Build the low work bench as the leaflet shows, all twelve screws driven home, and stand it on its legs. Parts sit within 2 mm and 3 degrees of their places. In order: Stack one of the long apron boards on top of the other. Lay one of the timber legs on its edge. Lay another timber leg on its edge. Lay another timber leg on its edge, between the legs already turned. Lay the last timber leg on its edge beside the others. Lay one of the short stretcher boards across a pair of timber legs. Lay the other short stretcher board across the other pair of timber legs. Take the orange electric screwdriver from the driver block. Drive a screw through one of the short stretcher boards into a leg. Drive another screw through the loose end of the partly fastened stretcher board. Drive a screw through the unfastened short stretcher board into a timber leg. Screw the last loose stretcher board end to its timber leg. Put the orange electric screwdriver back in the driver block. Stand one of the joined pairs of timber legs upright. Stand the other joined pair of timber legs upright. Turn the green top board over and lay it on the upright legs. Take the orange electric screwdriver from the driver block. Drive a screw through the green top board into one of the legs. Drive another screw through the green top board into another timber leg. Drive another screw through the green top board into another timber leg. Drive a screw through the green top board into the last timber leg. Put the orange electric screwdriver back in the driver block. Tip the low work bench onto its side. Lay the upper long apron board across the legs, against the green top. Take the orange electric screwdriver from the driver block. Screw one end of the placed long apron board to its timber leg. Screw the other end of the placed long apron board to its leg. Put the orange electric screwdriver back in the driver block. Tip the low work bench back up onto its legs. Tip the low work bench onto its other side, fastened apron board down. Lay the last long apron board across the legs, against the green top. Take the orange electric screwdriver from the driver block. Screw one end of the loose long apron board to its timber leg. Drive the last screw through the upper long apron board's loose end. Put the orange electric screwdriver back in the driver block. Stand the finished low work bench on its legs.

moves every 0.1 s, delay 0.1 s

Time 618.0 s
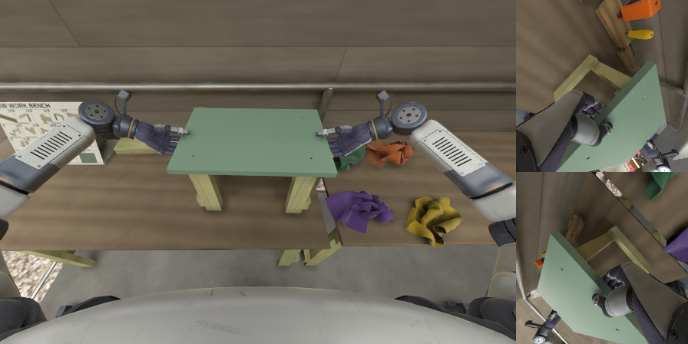C552 R547589356400500501501597525010t521540623i521567626m504563627r488568622l473570610e627577271 L441590357600499498499403475010t522461622i524434625m504439626r487432621l473430609e369570270 E500552

hold
hold
R501497498
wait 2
L500498498
R500498497 L500499498
R500498497501501500500
hold
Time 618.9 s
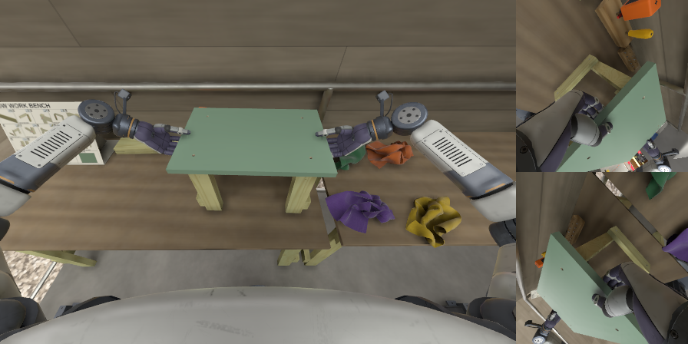C552 R547589356400500501501597525010t521540623i521567626m504563627r488568622l473570610e627577271 L441590357600499498499403475010t522461622i524434625m504439626r487432621l473430609e369570270 E500552

R501497498 L501498498
hold
hold
hold
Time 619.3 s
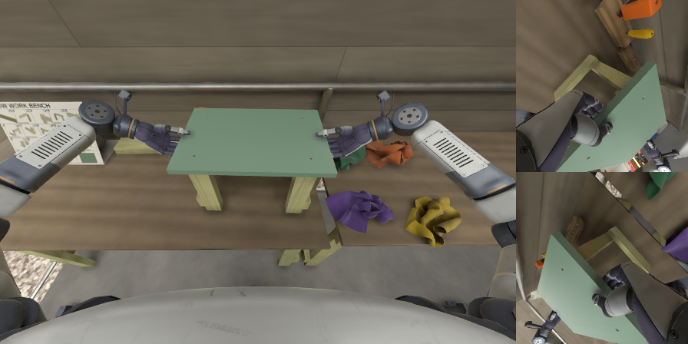C552 R548589356400501502502597526010t521540623i521567626m504563627r488568622l473570610e627576270 L442590357600499498499403475010t522461622i524434625m504439626r487432621l473430609e369571270 E500552

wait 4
R499498498 L499497499
hold
L499497499
R499497498
hold
hold
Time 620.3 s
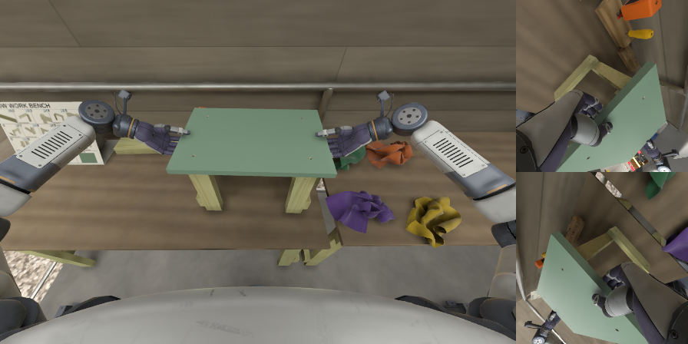C552 R547589356400501502502597526010t521540623i521567626m504563627r488568622l473570610e627576270 L441590357600499498499403475010t522461622i524434625m504439626r487432621l473430609e369571270 E500552

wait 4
R500498498
R500499498 L499498499
R500500499 L500500499
R500501499 L500501498
R501502499 L500502498
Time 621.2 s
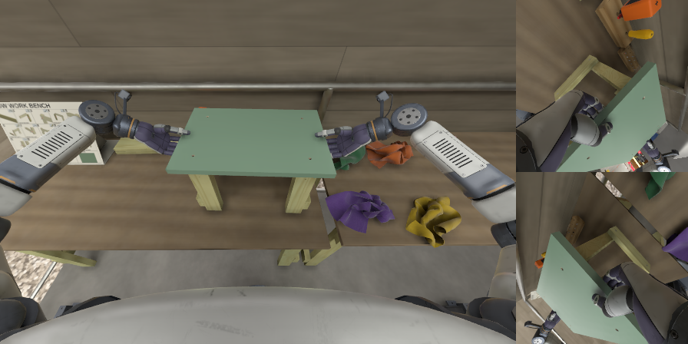C552 R547590356400501502502597526010t521540623i521567626m504563627r488568622l473570610e627577270 L441591357600499498499403475010t522461622i524434625m504439626r487432621l473430609e369571270 E500552

R501502498 L500502498
R500501498500500501500
R500501499 L500502498
hold
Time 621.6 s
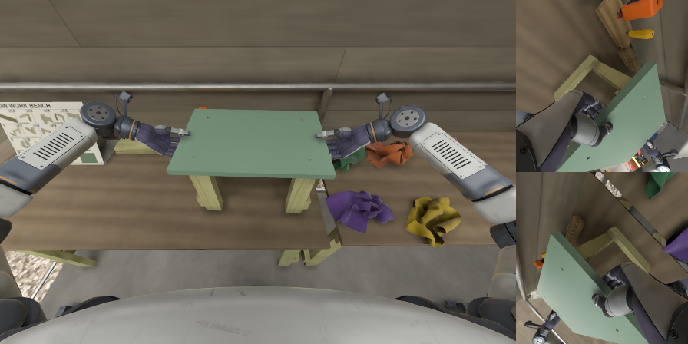C552 R547591356400501502501597526010t522540623i521567626m504563627r488568622l473570610e627577270 L441591357600499498498403474010t523462622i524434625m504439626r487432621l473430609e369571271 E500552

hold
hold
R500501499499500500500t500521490i500487496m500490496 L500502500499500501500t500478490i499512496m500509496
R500501499497500500500t500501500i500500501m500499500 L500502500497501501500t499500500i500500501m500501500
R500501500494500500500t500498500i500502500m500502500r500502500l500502500 L500501500494501500500t500502500i500498500m500498500r500498500l500498500
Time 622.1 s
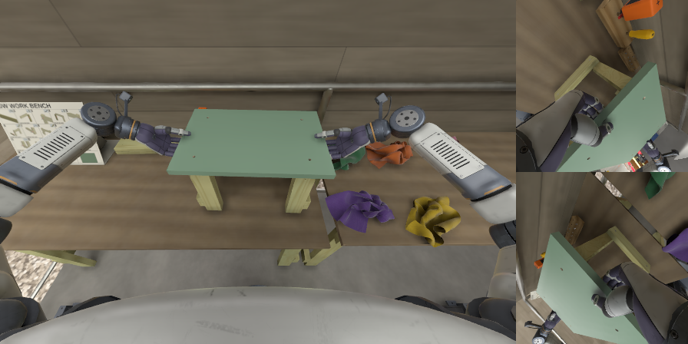C552 R547591356400501502501597526011t522539623i522567626m504562627r488568622l473570610e627577271 L441592358600500498499403475011t523463623i524435625m504440626r487432621l473430609e369571271 E500552

R500500500492500501500t500497500i500504500m500504500r500505500l500505500 L500501500492501500500t500503500i500495500m500495500r500495500l500495500
R499500500491500501500t498488500i500510499m500511499r500511500l500510500 L500500500491500500500t498511500i500489500m500487499r500489500l500490500
R500500499491500501500t495474500i500518499m500518498r500518500l500516500 L500499500490500500500t494524500i499482500m500482499r500483500l500483500
R500500500490500500500t494478501i500511500m500514499r500512500l501508500 L500499500490500500500t493521500i498488500m500485499r500489500l501492500
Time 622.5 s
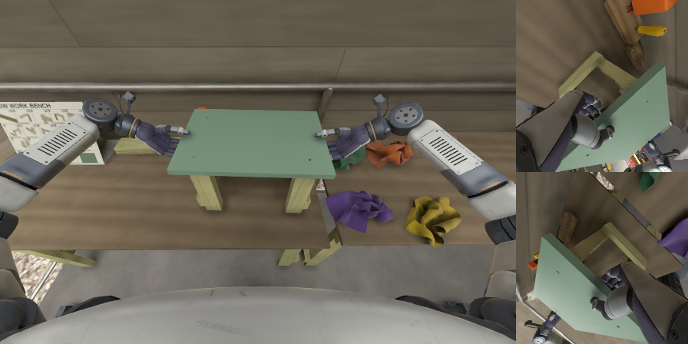C552 R547591356400500502501599515028t521529624i522575626m504571626r488576622l472578610e626577273 L441592358600499497499401486029t522472623i524426625m504430626r487424622l473422609e370571273 E500552

R500501500491500500500t496488500i500503500r500503500l500502499 L500499500491501501500t495511501i498497500r500498500l500498500
R500501500492500500500t498498500r500497500 L500499500491501500500t497502501
R500500500493500500500t499500500 L500499500492501500500i499502500
Li499500500
